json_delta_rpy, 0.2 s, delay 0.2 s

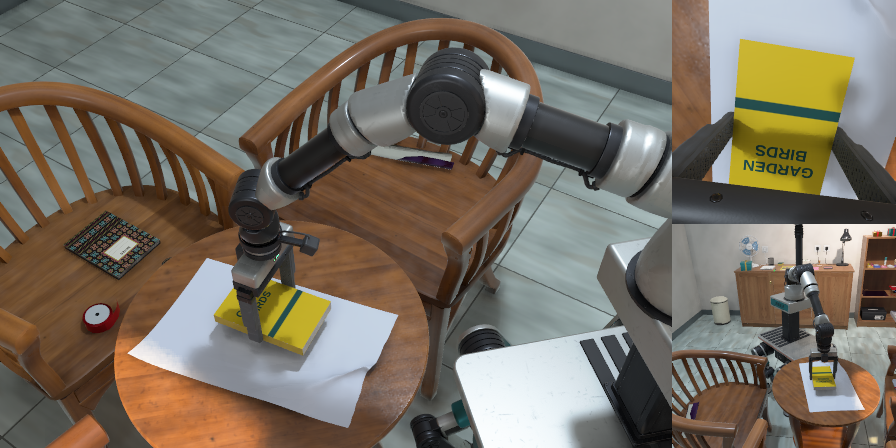R 584 -270 640, 0 0 -100, 59 81 0, 112. Camera 587 546 1680, -11 -69 -72, -98 19 -3

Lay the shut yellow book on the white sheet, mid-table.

{"arm": {"position": {"x": 0.0, "y": 0.1, "z": 0.0}, "grip": 0.79}}
